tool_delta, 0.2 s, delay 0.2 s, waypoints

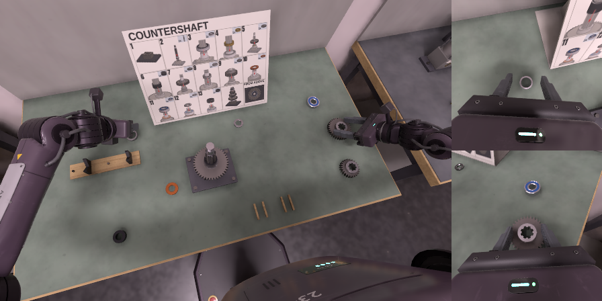R 447 697 359, -52 70 48, 69 1 73, 60. L -290 654 322, 3 87 50, 100 0 -5, 60. Base. Camera 1577, 4 94 35, 100 -5 0

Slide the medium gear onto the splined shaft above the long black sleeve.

R500500500499499500460 L500500500499500500500 B500500500
